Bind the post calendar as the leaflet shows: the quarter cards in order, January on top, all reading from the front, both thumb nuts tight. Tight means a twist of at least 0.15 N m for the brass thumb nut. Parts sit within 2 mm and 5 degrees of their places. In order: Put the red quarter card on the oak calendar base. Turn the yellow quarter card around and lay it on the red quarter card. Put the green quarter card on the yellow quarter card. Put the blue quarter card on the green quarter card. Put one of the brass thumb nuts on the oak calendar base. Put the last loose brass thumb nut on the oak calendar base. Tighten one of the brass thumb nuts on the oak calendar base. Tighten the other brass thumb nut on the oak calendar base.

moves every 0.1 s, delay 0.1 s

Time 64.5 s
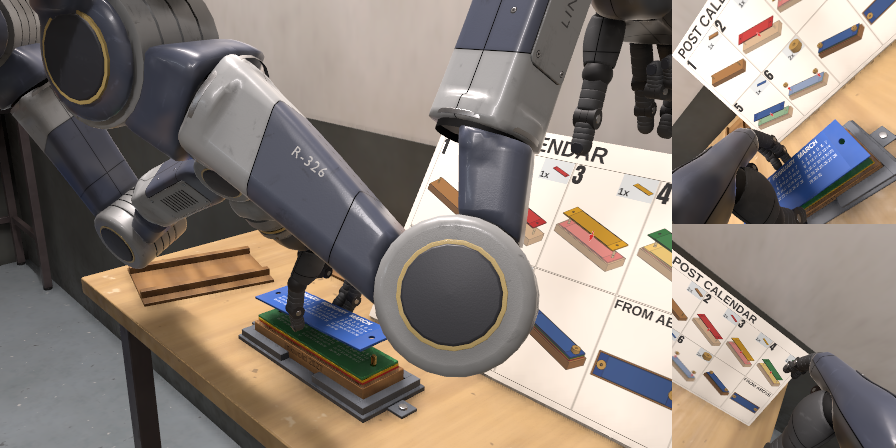C519 R560532394500600500577500564096t515488623i524605624m506606625r490540566l478539560e519548347 L496595436488599512423499436053t515491624i524423625m506422625r490459562l479460556e433579465

L500503500506500504500e498501482
L500503500506501504500e498500486
L500503501
L500502501501499500500
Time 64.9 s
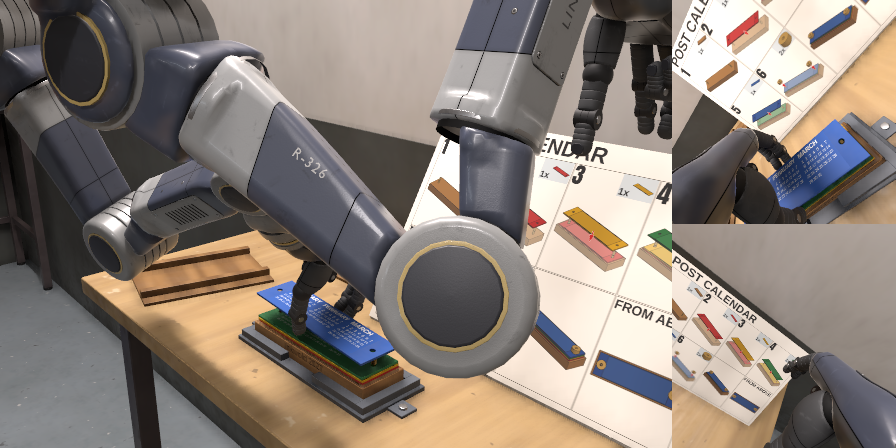C519 R560532394500600500577500564096t515488623i524605624m506606625r490540566l478539560e519548347 L497597436483596520423499436053t515491624i524423625m506422625r490459562l479460556e432579459

L499503502
L499502501
L499501501500499500500
hold
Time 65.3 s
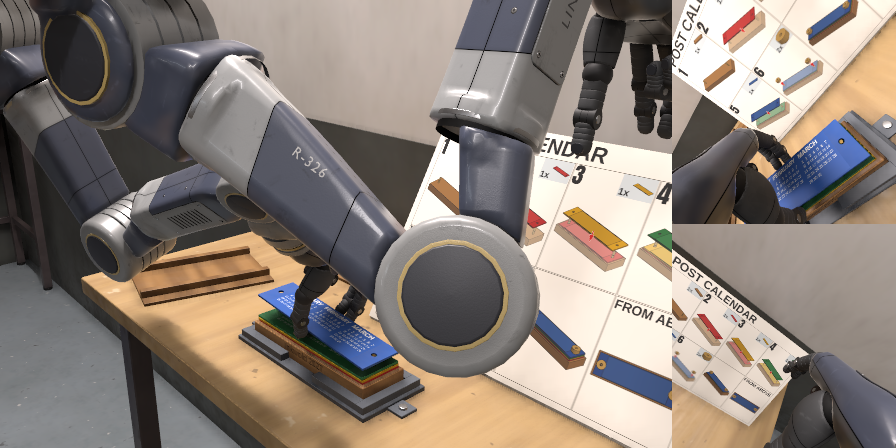C519 R560532394500600499577501564096t515488623i524605624m506606625r490540566l478539560e519548347 L497598437483596520424500435053t515491624i524423625m506422625r490459562l479460556e432579459

L499500500
L498501500500501500500
hold
L498500499500501500500
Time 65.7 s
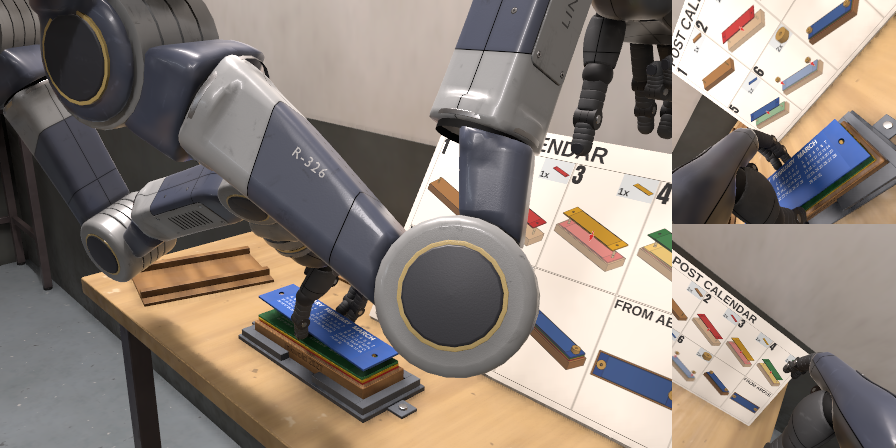C519 R560532394500600500577501564096t515488623i524605624m506606625r490540566l478539560e519548347 L497598437482596520423499436053t515491624i524423625m506422625r490459562l479460556e432579459

hold
L500500499
hold
L500500500500499499500
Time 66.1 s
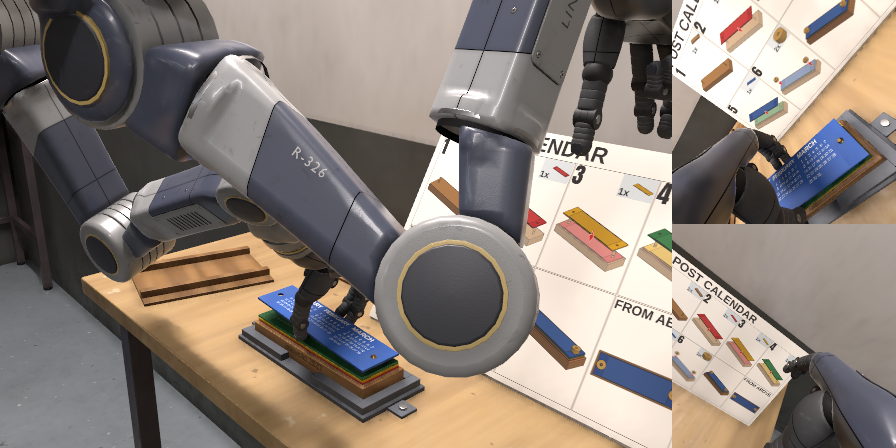C519 R560532394500600500577500564096t515488623i524605624m506606625r490540566l478539560e519548347 L497598437482596520423499436053t515491624i524423625m506422625r490459562l479460556e432579459

L499500501
L498500501
hold
hold
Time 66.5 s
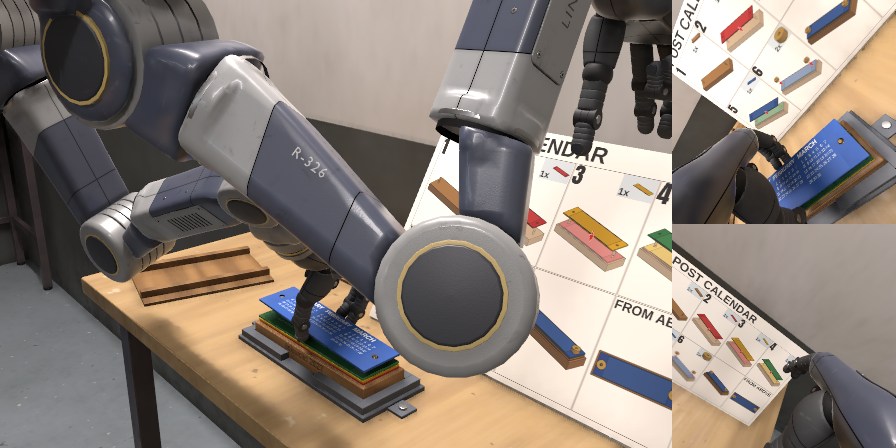C519 R560532394500600500577501564096t515488623i524605624m506606625r490540566l478539560e519548347 L497599437483597520424500435053t515491624i524423625m506422625r490459562l479460556e432579459

L498501501498500500500
L497502501496500499500
L498502501
L498501501498500499500
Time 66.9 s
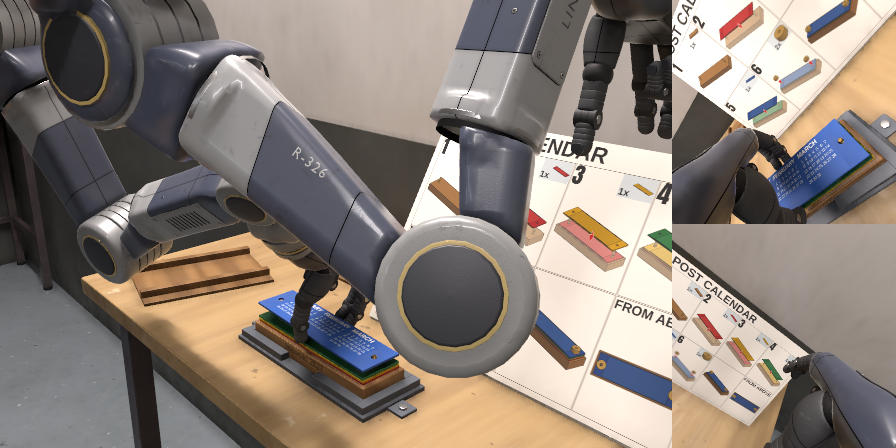C519 R560532394500600500577501564096t515488623i524605624m506606625r490540566l478539560e519548347 L497600437484597516424498435053t515491624i524423625m506422625r490459562l479460556e430580460

hold
L499500501499501499500
hold
L499500500
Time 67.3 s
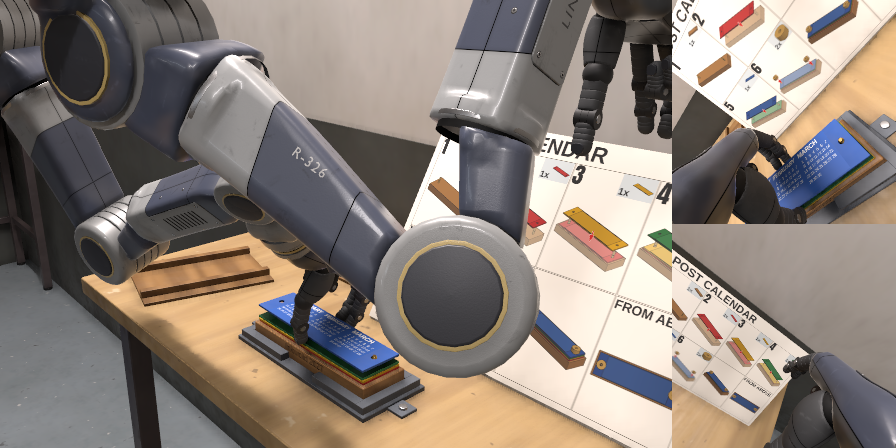C519 R560532394500600500577500564096t515488623i524605624m506606625r490540566l478539560e519548347 L497600437485598515423498436053t516491624i524423625m506422625r490459562l479460556e429581460

hold
L498500499500499499500
L497500499499498499500
L497500499
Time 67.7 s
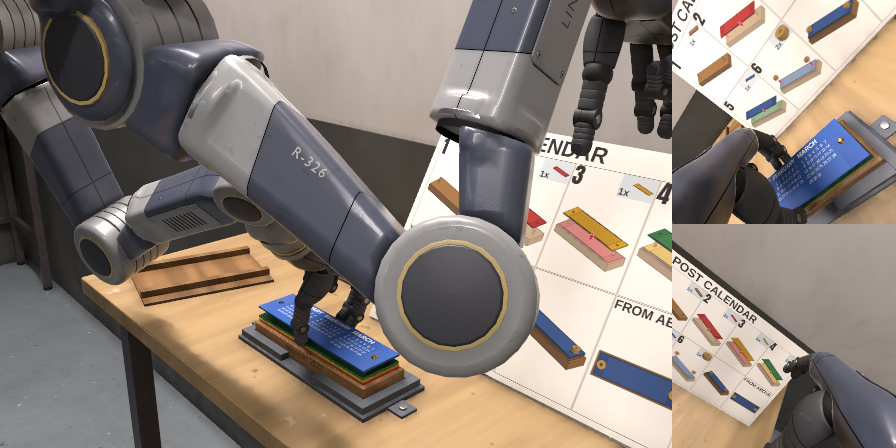C519 R560532394500600500577501564096t515488623i524605624m506606625r490540566l478539560e519548347 L497600437485598514424498435053t515490625i524423625m506422625r490459562l479460556e429581460

hold
L498500500
L498501501
L499501501499501499500
L499501501
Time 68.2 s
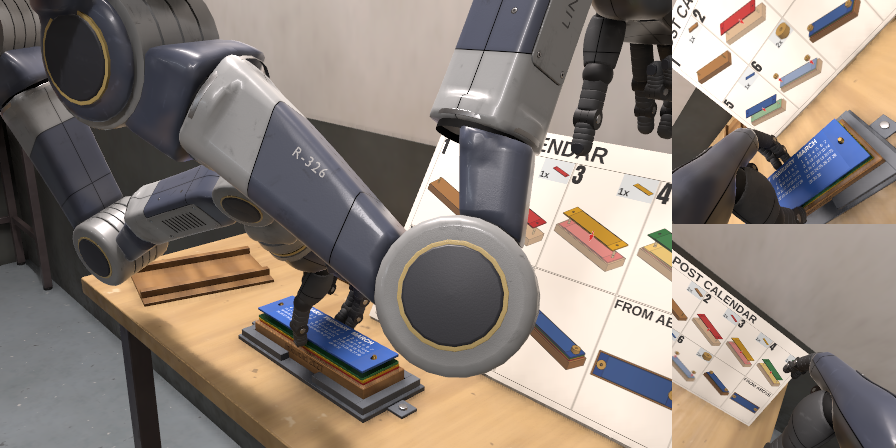C519 R560532394500600500577500564096t515488623i524605624m506606625r490540566l478539560e519548347 L497601437486598513424498435053t515490625i524423625m506422625r490459562l479460556e429581460

L498501500
L498501500
hold
hold
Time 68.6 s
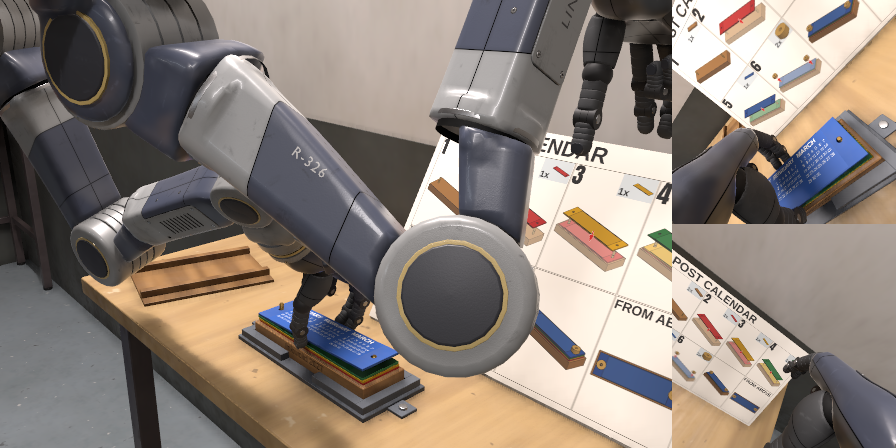C519 R560532394500600500577501564096t515488623i524605624m506606625r490540566l478539560e519548347 L496601437486598513424498435053t516490625i524423625m506422625r490459562l479460556e428581460

hold
L499499500t500498500i499501500m500501500
Lt500501500i500501500m500501500
L498498500t500502500i500498500m500498500
L498496500t500503500i500497500m500497500
L499488500t500504500i500496500m500495500
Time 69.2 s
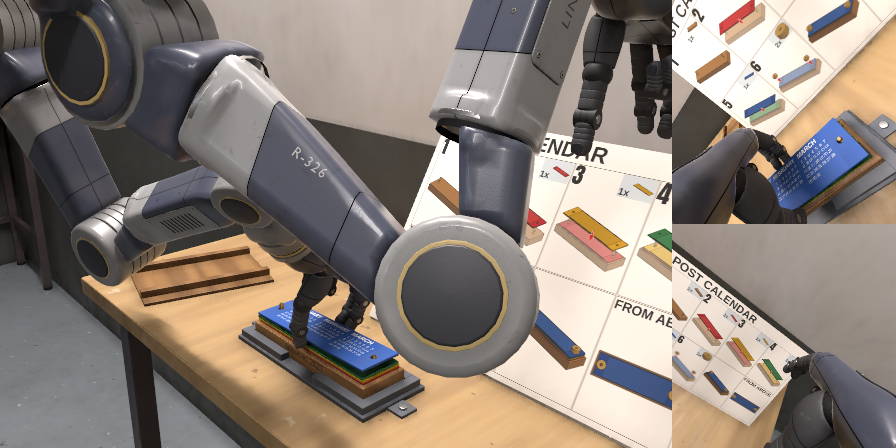C519 R560532394500600500577501564096t515488623i524605624m506606625r490540566l478539560e519548347 L496601437486598513424498435055t515492625i524422625m507421625r490459562l479460556e428581460

L499480504t500507500i500490500m500491500r500500501l500500501
L499480518500497499500t500503500m500492500r500500502l500500502
L499484533499494499500
L498493545499493499500t500499500r500500502l500500502
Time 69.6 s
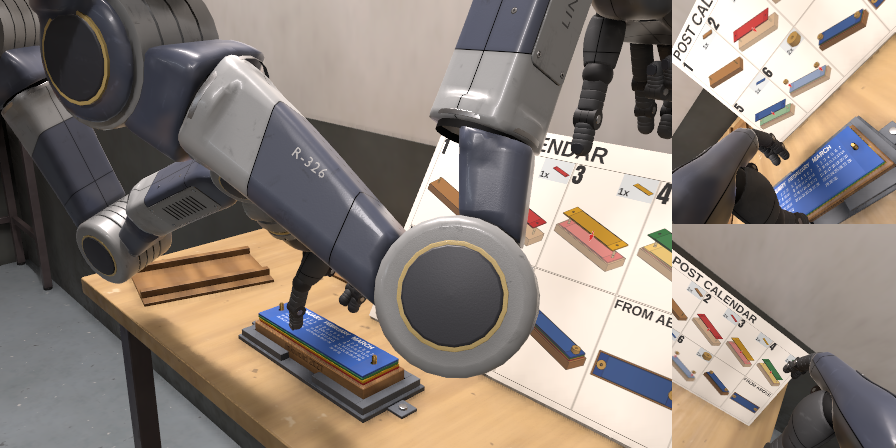C519 R560532394500600500577500564096t515488623i524605624m506606625r490540566l478539560e519548347 L497593444487598512427498432070t515497625i524412625m507412625r490459564l479461558e430581462

L498500551499493498500
L499502552499492498500
L500500550499492498500r500501501
L500499550499492498500
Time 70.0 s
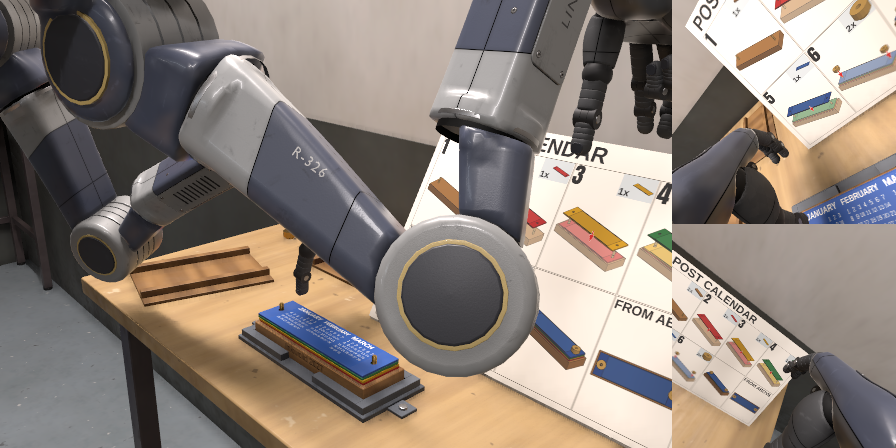C519 R560532394500600499577501564096t515488623i524605624m506606625r490540566l478539560e519548347 L497593464488599509434498425070t515496625i524411625m507411625r490459565l478461559e424583468

L499499551499492498500
L501499553499492498500
L502499553499492498500
L501499552500493498500
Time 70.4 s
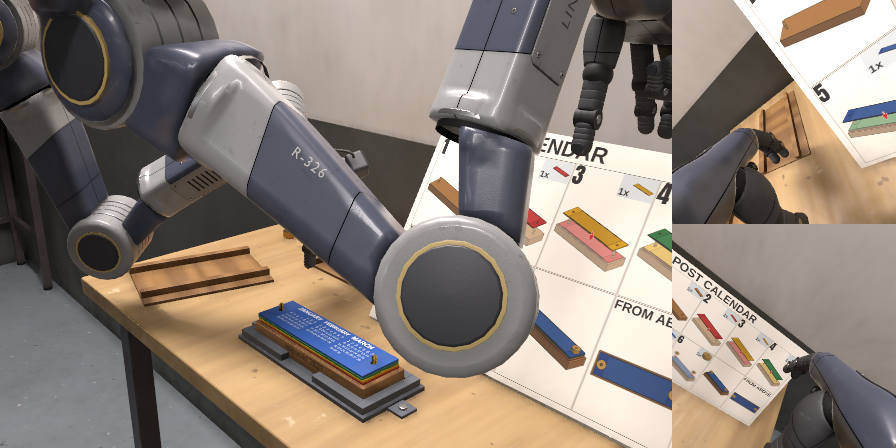C519 R560532394500600500577500564096t515488623i524605624m506606625r490540566l478539560e519548347 L498593487489599505443498418070t515496625i524411625m507411625r490460566l478461559e422584473

L499498552500493498500
L498497552500492498500
L498498552499492498500
L498498552499492497500
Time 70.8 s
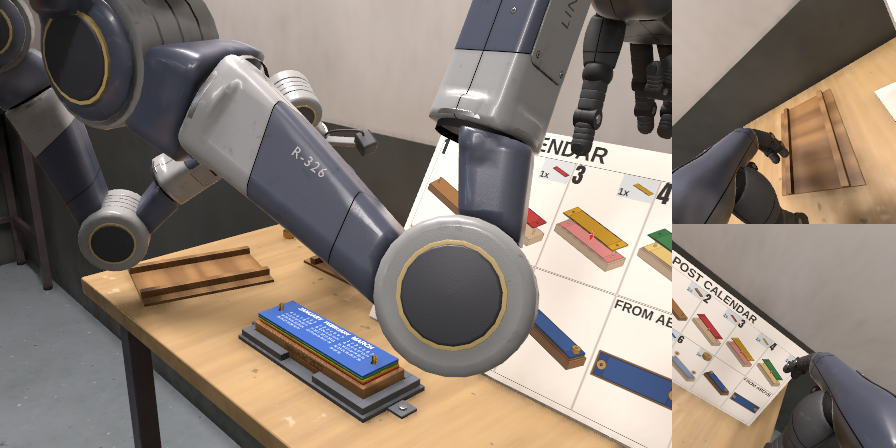C519 R560532394500600500577500564096t515488623i524605624m506606625r490540566l478539560e519548347 L498592513491600502454498411070t515496625i524411625m507411625r490460566l478461559e424582478

L498498552500492497500
L499499553500492497500
L500501553500492498500
L500500553500492498500
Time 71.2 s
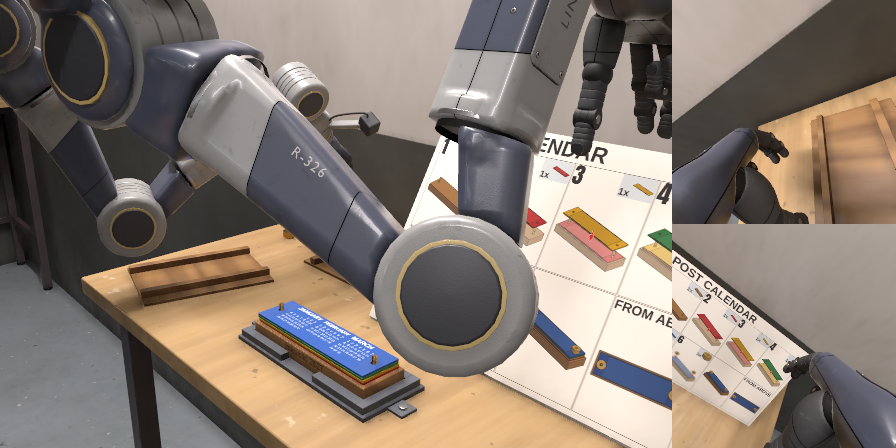C519 R560532394500600500577500564096t515488623i524605624m506606625r490540566l478539560e518548347 L498592533494600501464498407070t515496625i524411625m507411625r490460566l478461559e427579485

L500499553500492497500
L499499553500492497500
L499499552501492497500
L499503546501493498500
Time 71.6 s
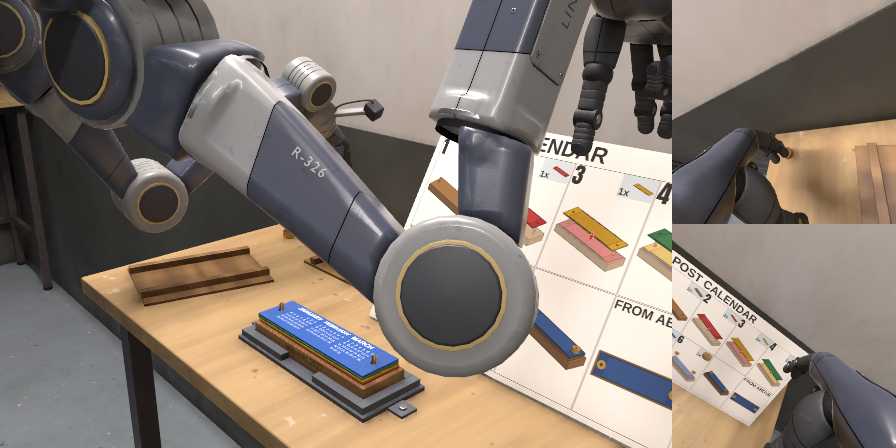C519 R560532394500600500577500564096t515488623i524605624m506606625r490540566l478539560e518548347 L498592557498600499476499403070t515496625i524411625m507411625r490460566l478461559e432572494

L499508538500494498500
L498512523
L498514508501499499500
L498510501
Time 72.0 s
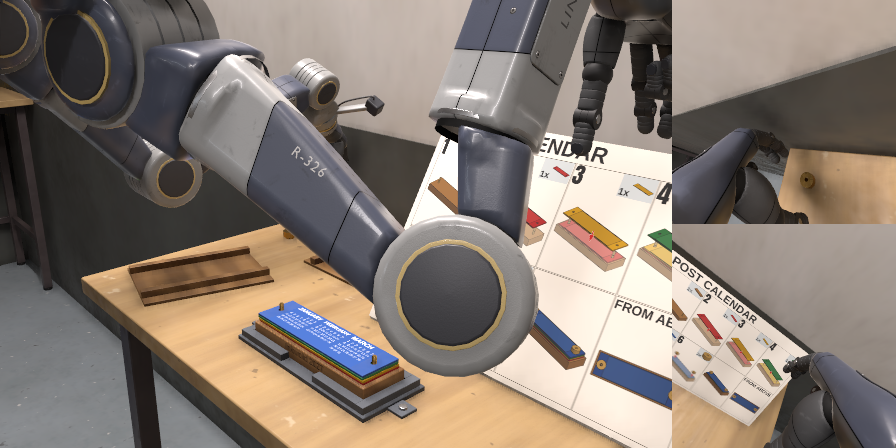C519 R560532394500600499577500564096t515488623i524605624m506606625r490540566l478539560e518548347 L498596570500600499482499402070t515496625i524411625m507411625r490460566l478461559e434569498

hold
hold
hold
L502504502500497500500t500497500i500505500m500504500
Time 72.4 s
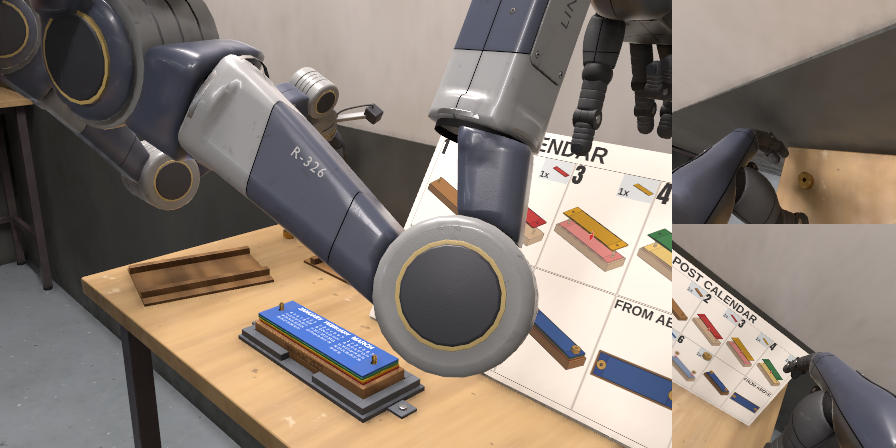C519 R560532394500600500577500564096t515488623i524605624m506606625r490540566l478539560e518548347 L498598570500600500483500402070t515496625i524411625m507411625r490460566l478461559e433569498

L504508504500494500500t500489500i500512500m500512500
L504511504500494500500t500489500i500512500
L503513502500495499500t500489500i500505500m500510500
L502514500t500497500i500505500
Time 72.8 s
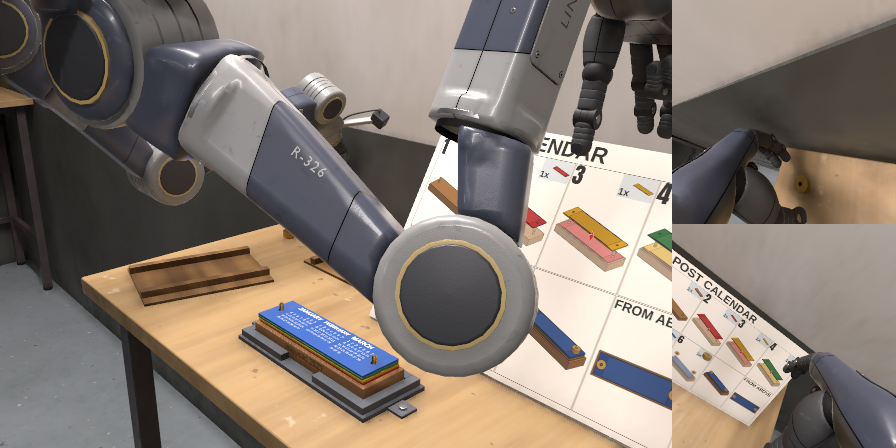C519 R560532394500600500577501564096t515488623i524605624m506606625r490540566l478539560e518548347 L500603572500600499491499400048t515486625i524423625m507423625r490460566l478461559e436567498

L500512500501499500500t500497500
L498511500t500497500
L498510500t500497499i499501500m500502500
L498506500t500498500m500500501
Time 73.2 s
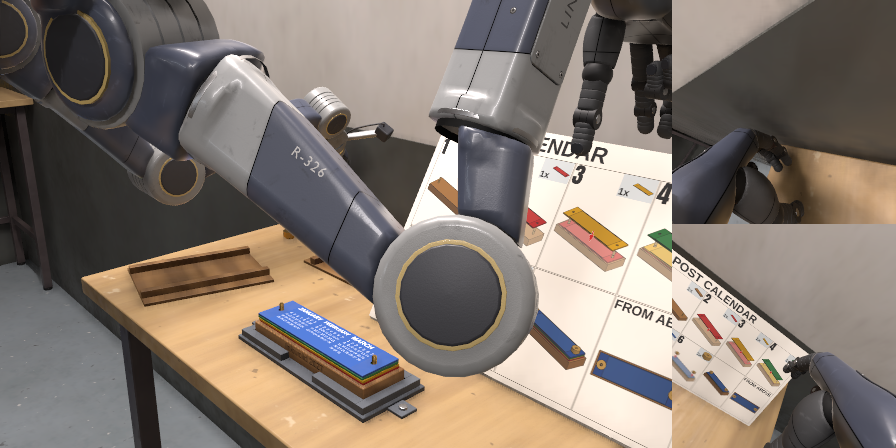C519 R560532394500600500577500564096t515488623i524605624m506606625r490540566l478539560e518548347 L501608572500600500492500400042t515482625i524426625m507425625r490460566l478461559e435568498

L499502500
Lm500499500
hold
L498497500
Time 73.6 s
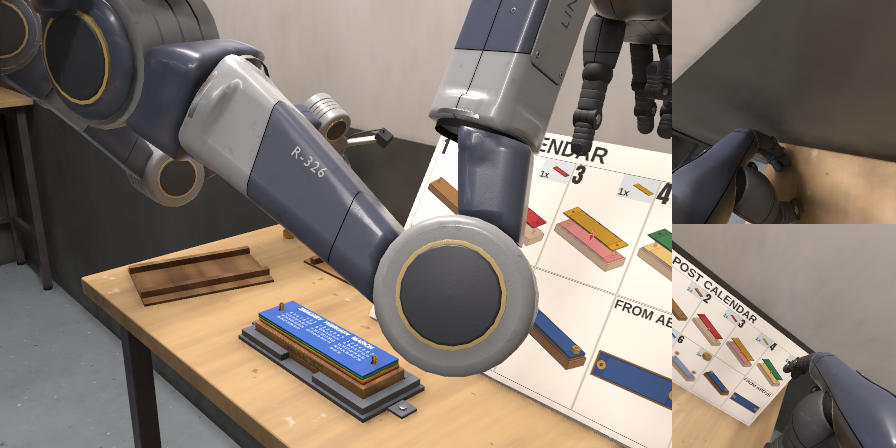C519 R560532394500600500577501564096t515488623i524605624m506606625r490540566l478539560e518548347 L501609572500600500492500400040t515481625i523426625m507425625r490460566l478461559e435568498

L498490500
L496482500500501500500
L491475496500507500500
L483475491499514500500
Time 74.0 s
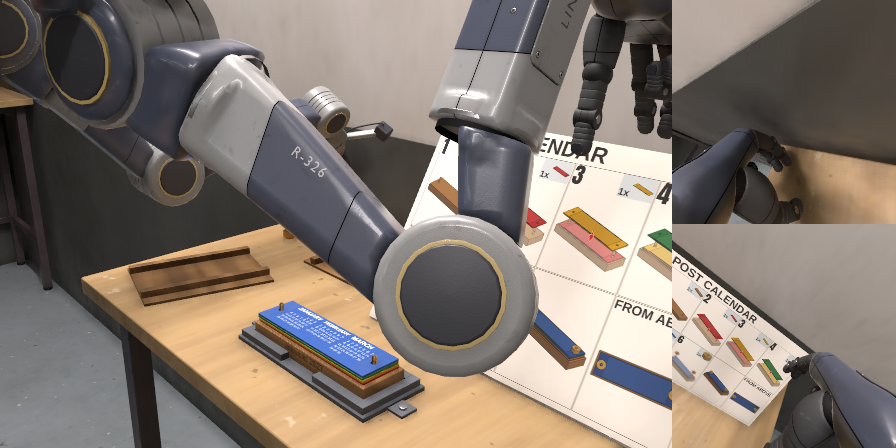C519 R560532394500600500577501564096t515488623i524605624m506606625r490540566l478539560e518548347 L500603572500600500490500401040t515481625i523426625m507425625r490460566l478461559e434569498

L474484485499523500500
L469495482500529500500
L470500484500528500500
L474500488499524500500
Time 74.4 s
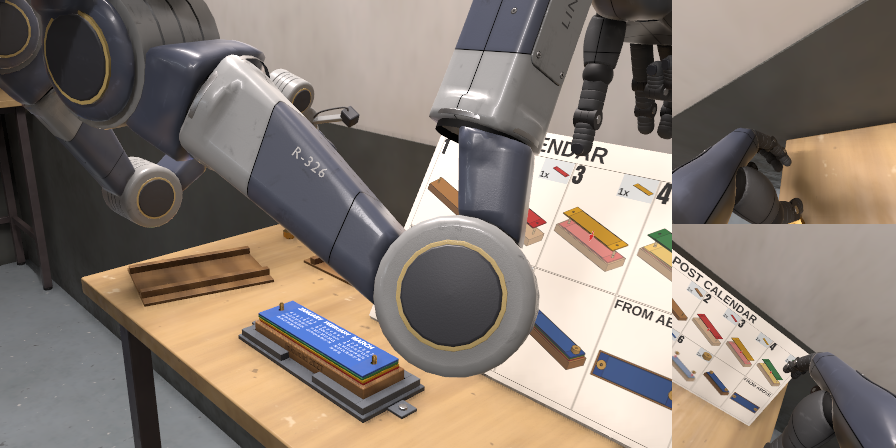C519 R560532394500600500577500564096t515488623i524605624m506606625r490540566l478539560e518548347 L488598564500600500451500413040t515481625i523426625m507425625r490460566l478461559e422578493

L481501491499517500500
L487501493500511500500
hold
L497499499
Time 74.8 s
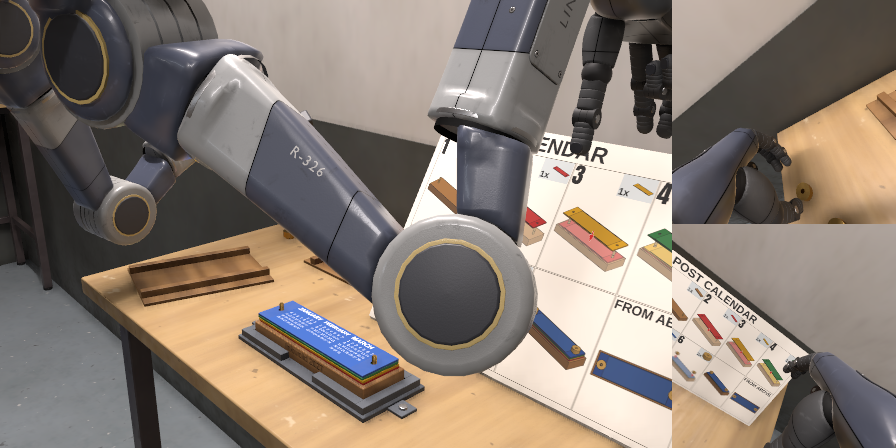C519 R560532394500600499577501564096t515488623i524605624m506606625r490540566l478539560e518548347 L482598561500600500436500423040t515481625i523426625m507425625r490460566l478461559e417581491

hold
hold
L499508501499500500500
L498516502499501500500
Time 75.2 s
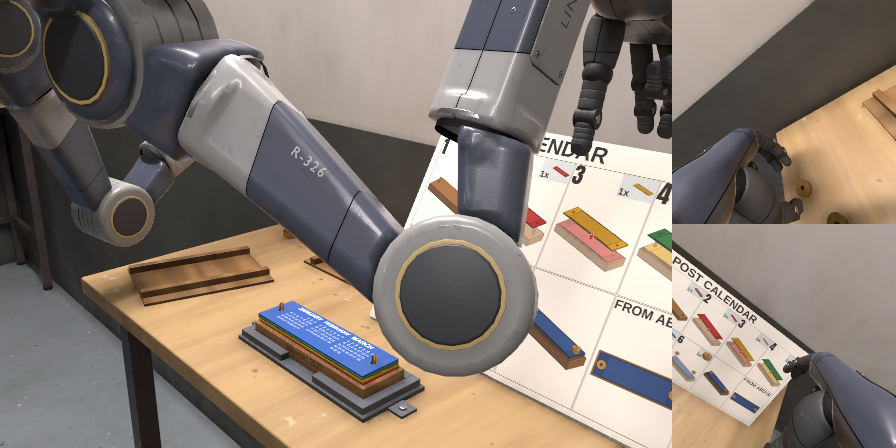C519 R560532394500600500577500564096t515488623i524605624m506606625r490540566l478539560e518548347 L482599561500600500436499423040t515481625i523426625m507425625r490460566l478461559e417581491

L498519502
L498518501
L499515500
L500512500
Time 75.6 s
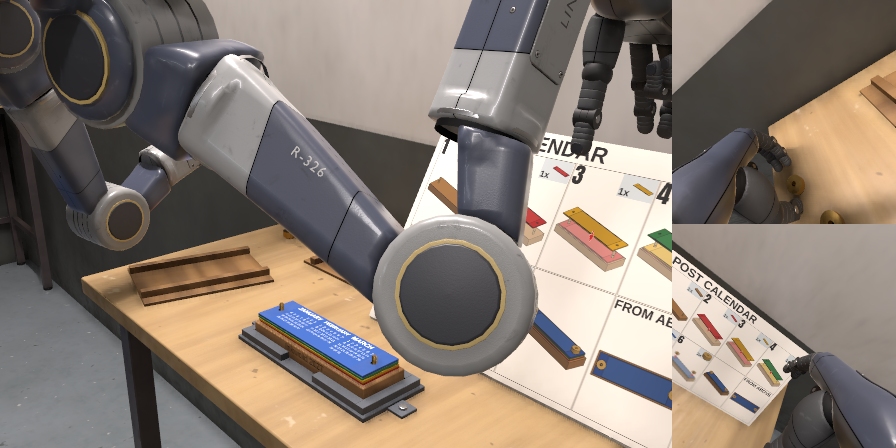C519 R560532394500600500577500564096t515488623i524605624m506606625r490540566l478539560e518548347 L482607562499600499436499424040t515481625i523426625m507425625r490460566l478461559e415582489

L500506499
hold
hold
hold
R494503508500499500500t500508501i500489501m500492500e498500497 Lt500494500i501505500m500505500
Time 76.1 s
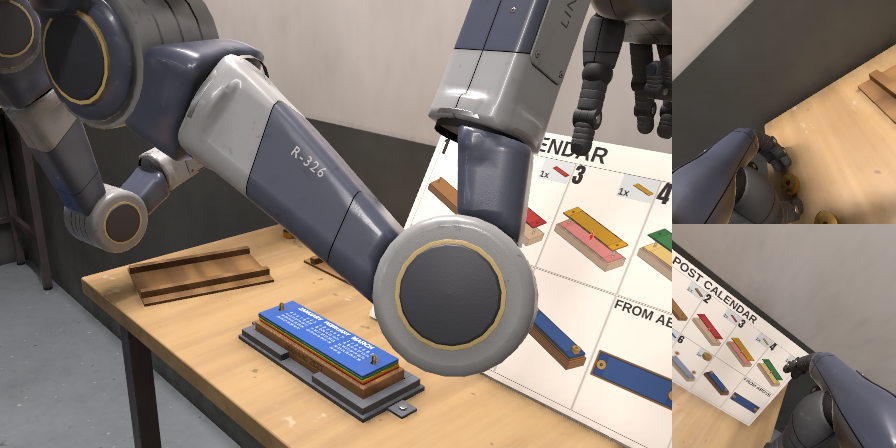C519 R560532394500600500577500564096t515488623i524605624m506606625r490540566l478539560e518548347 L482609562500600499436499424040t515481625i523426625m507425625r490460566l478461559e415582488

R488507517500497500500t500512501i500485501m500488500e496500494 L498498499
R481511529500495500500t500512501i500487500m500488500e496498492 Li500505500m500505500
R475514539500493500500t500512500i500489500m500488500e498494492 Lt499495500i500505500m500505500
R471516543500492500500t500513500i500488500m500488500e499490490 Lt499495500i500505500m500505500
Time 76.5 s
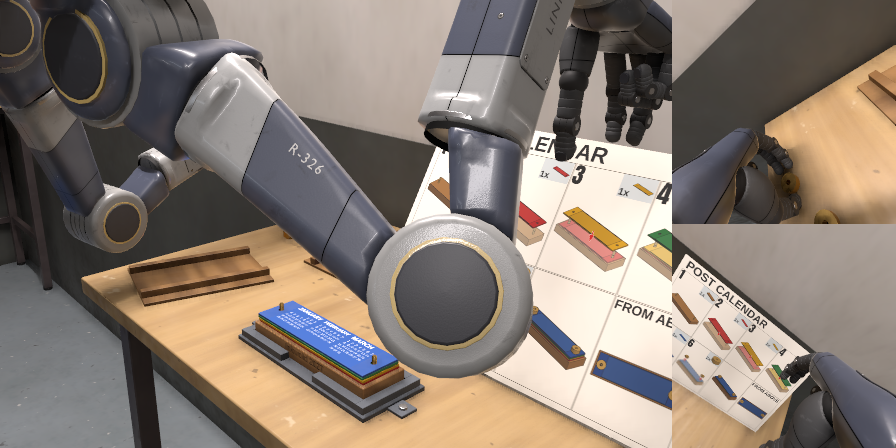C519 R555536404500600499573501568077t515500624i524590625m506594625r490540566l478539560e517546344 L482608561500600499436499424030t516475625i524431625m506431625r490460566l478461559e415583488

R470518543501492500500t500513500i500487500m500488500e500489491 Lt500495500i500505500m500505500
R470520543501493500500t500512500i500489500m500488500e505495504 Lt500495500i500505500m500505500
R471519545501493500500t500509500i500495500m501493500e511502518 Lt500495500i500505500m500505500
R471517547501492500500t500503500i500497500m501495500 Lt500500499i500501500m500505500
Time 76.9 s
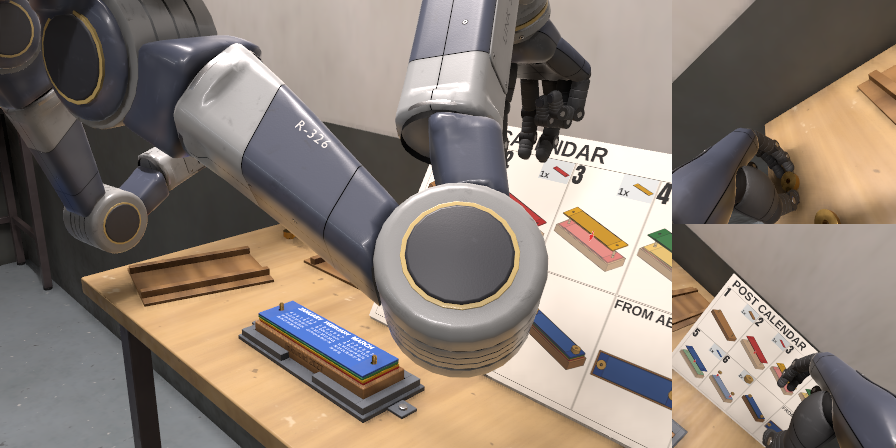C519 R541546425500600499564501577045t515516624i524575625m506578625r490540566l478539560e519544345 L482608561500600499436499424018t515470625i524437626m506437625r490460566l478461559e415583488

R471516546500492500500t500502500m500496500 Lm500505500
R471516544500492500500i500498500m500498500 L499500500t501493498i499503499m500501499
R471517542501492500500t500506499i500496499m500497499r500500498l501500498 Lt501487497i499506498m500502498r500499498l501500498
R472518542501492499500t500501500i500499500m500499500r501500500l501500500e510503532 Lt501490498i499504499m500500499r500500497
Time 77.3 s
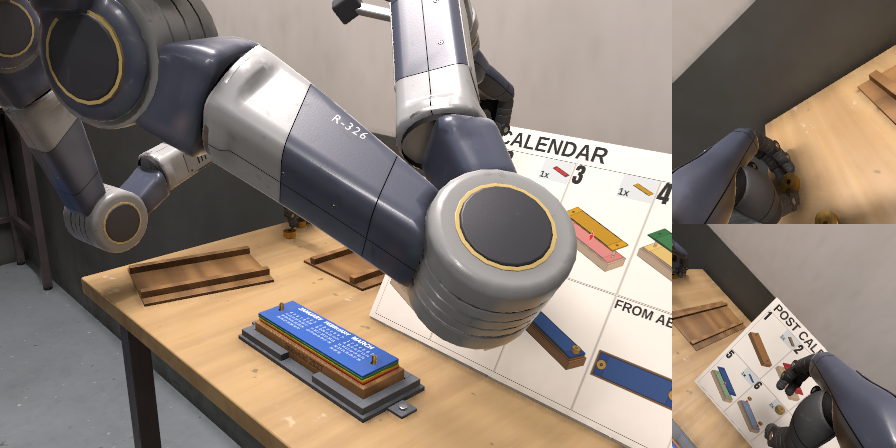C519 R528553445500600499554501584040t515519624i524573625m506575625r490540566l479539559e525546359 L482608562500600499436499424017t515470624i524437626m507439625r490460565l478461559e415583488

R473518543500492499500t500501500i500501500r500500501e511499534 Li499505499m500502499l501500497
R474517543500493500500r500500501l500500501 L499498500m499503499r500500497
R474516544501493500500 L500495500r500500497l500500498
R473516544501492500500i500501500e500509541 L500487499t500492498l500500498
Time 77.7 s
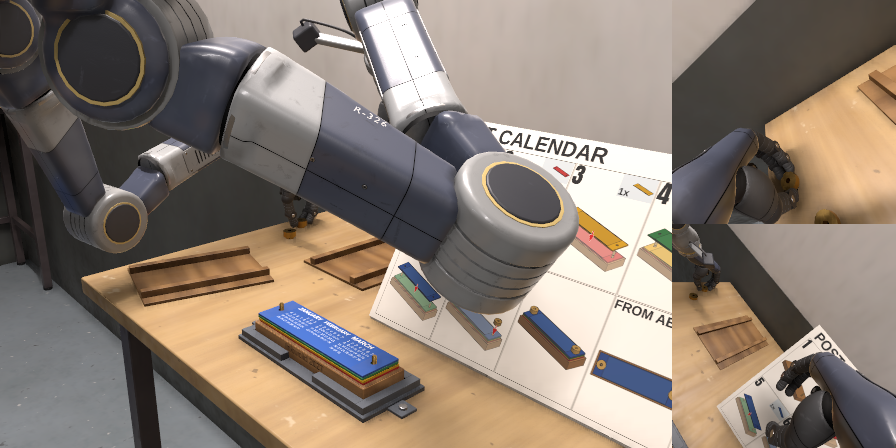C519 R517561465500600499544501590039t515520624i524574625m506574625r490540566l479539560e529547376 L482608562500600499436499424017t515469624i524437626m506438625r490460562l479460556e415582489

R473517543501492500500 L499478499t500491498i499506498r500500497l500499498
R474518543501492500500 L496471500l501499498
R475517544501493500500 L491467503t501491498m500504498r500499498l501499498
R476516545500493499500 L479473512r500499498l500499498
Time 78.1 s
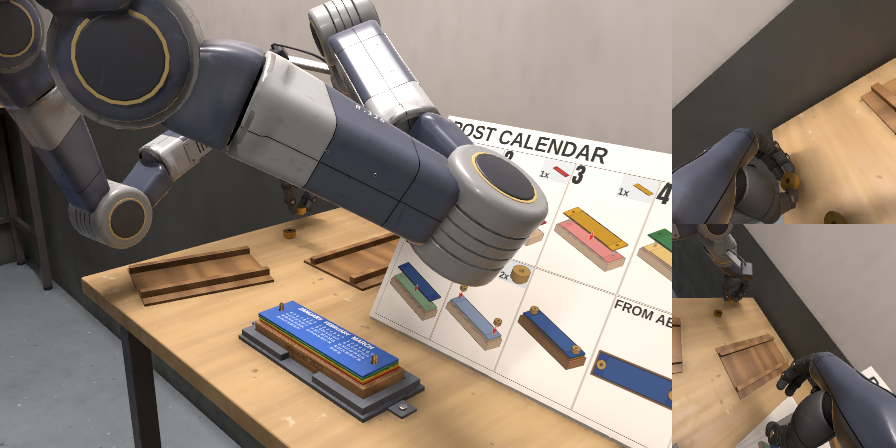C519 R506569484500600499533501594039t515520624i524574625m506574625r490540566l479539560e527549394 L480596562500600499436499424016t514469624i524438626m506438625r490460559l479459553e417581492

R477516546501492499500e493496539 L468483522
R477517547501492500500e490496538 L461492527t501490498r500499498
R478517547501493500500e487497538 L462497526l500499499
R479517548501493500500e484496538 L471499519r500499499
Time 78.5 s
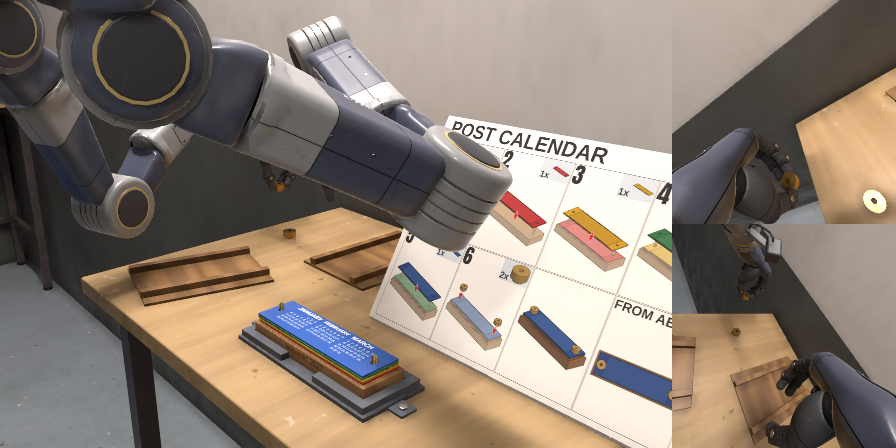C519 R495577505500600499522501598039t515520624i524574625m506574625r490540566l479539560e523547412 L465592573500600499436499424016t514469625i524438626m506439625r490459557l478458552e414579496

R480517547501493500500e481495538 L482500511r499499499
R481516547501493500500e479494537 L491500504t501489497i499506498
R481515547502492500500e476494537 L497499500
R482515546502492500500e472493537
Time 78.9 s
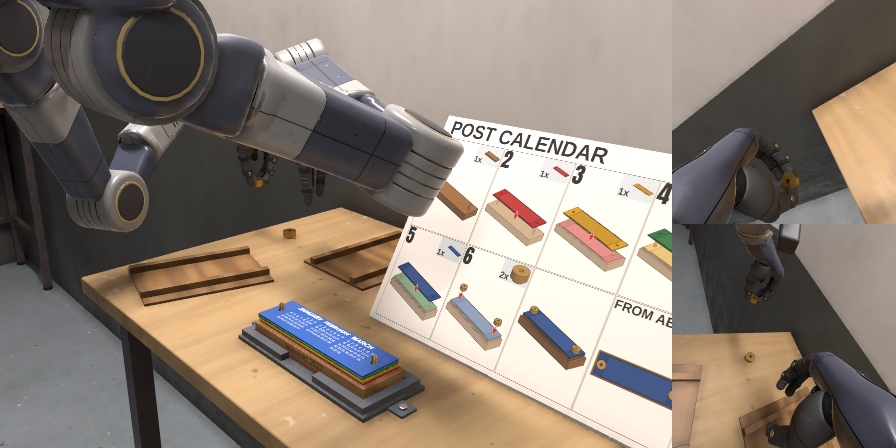C519 R486585527501600498510502599039t515520624i524574625m506574625r490540566l479539560e513545429 L460592576500600499435499424016t514469625i524438625m506439625r490458556l478458551e413579498

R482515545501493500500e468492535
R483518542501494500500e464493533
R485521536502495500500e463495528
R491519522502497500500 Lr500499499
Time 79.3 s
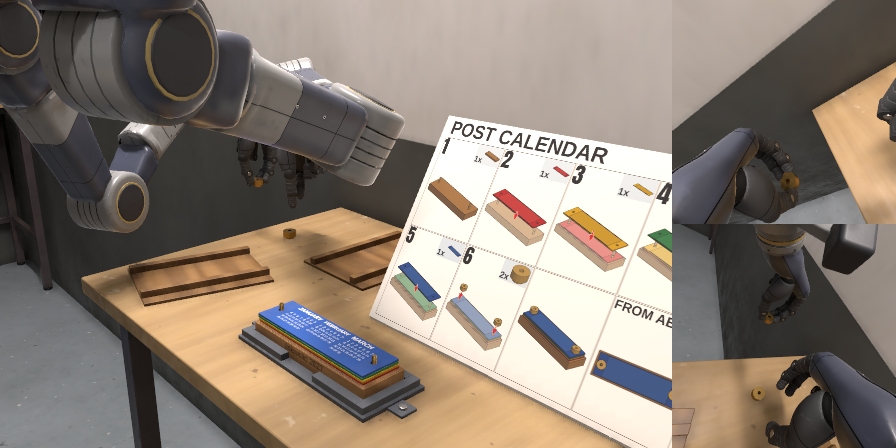C519 R478594545501600498500502600040t515520624i524574625m506574625r490540566l479539560e498541443 L460592576500600499436499424016t514469625i524438625m506439625r489458556l478458551e413579498

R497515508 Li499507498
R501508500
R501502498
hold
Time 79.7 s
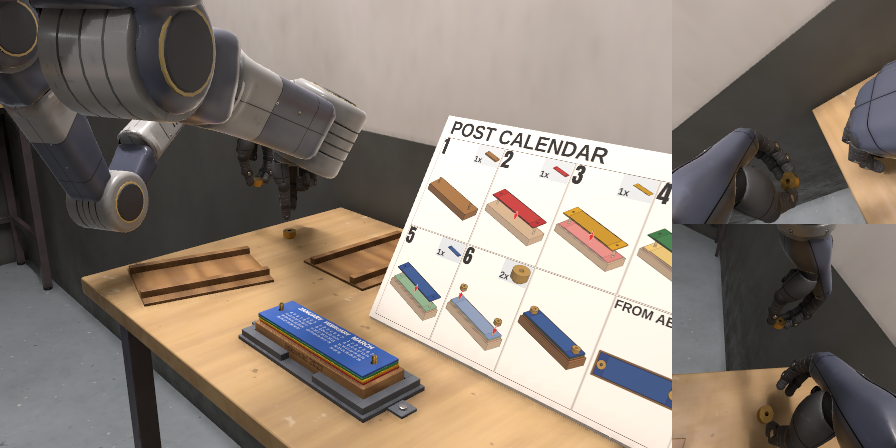C519 R477598548501600499499501600040t515520624i524574625m506574625r490540566l479539560e494542445 L460592576500600499436499424016t514469625i524438625m506439625r490457556l478458551e413579498

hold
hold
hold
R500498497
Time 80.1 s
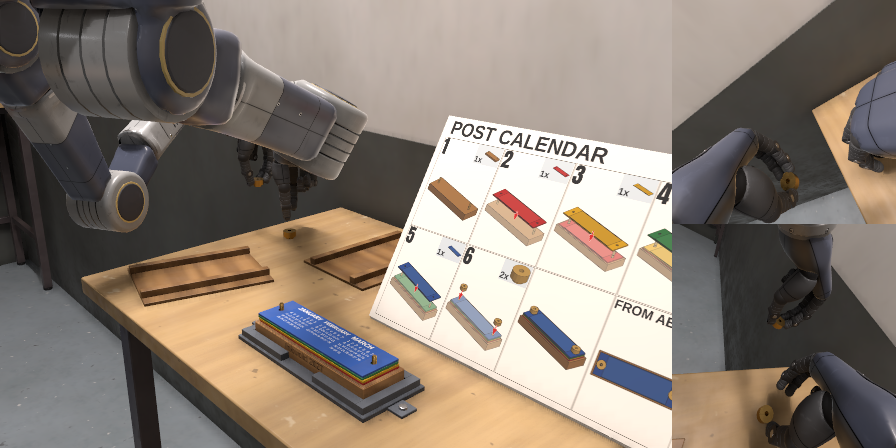C519 R477598548501600500499500600040t515520624i524574625m506574625r490540566l479539560e494542445 L460592576500600499436499424016t514469625i524438625m506439625r490457556l478458551e413579498

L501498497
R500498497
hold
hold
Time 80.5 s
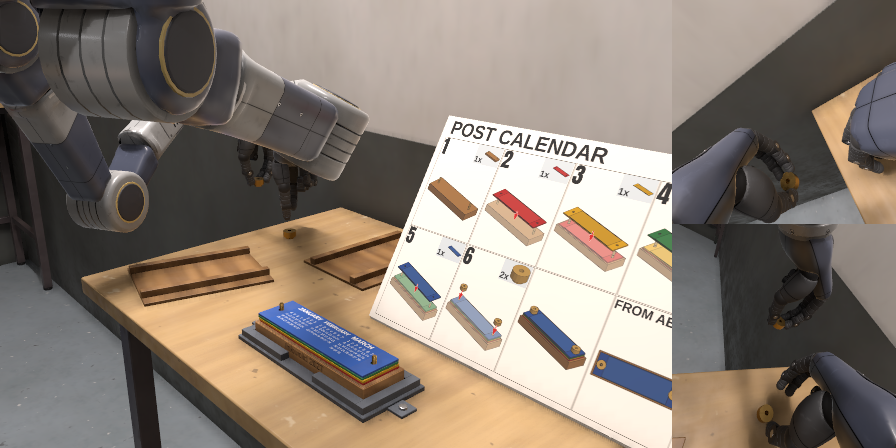C519 R477598548501600500499500600040t515520624i524574625m506574625r490540566l479539560e495542445 L460592576500600499436499424016t514469625i524438625m506439625r490457556l478458551e413579497

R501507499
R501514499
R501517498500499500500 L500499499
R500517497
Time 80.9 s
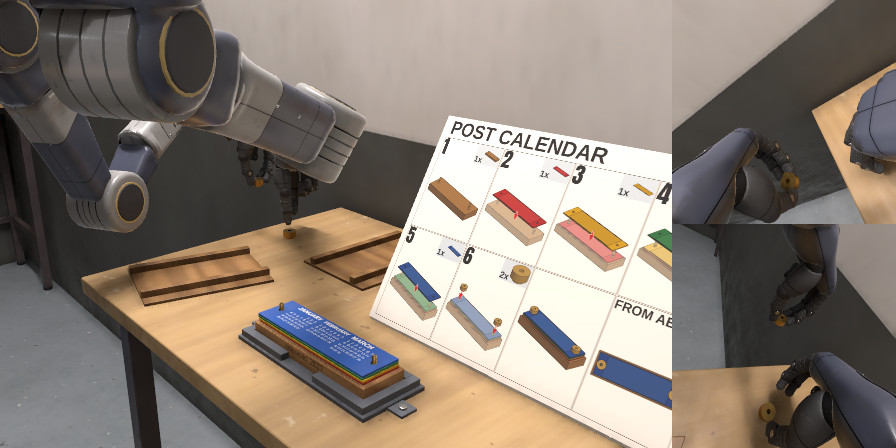C519 R478603548501600499499501600040t515520624i524574625m506574625r490540566l479539560e493544445 L460592576500600499436499424016t514469625i524438625m506439625r490457556l478458551e413579498

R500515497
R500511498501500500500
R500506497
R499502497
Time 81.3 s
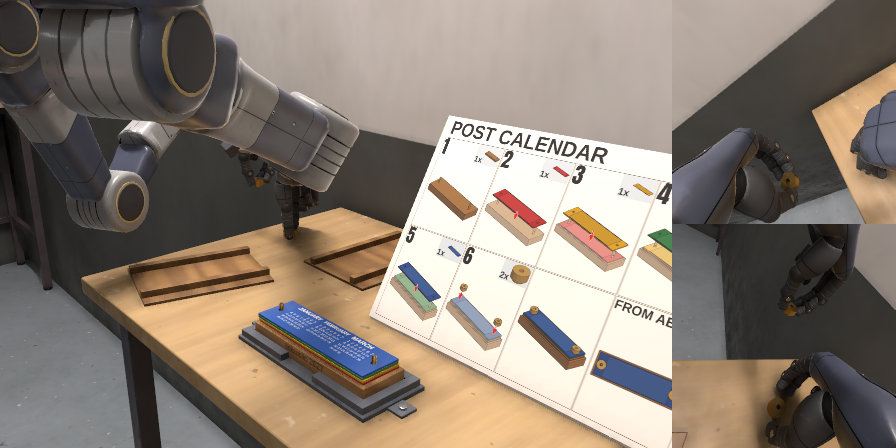C519 R478609547501600500498500600040t515520624i524574625m506574625r490540566l479539560e491546444 L460592576500600499436499424016t514469625i524438625m506439625r490457556l478458551e413579498

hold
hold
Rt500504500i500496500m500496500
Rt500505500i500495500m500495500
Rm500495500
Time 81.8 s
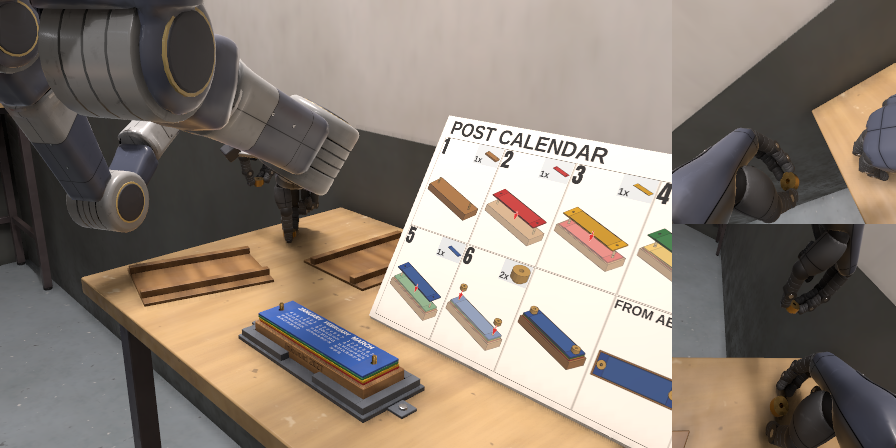C519 R478609547501600500498500600034t515522624i524571625m506571625r490540566l479539560e491546444 L460592576500600499436499424016t514469625i524438625m506439625r490457556l478458551e413579498

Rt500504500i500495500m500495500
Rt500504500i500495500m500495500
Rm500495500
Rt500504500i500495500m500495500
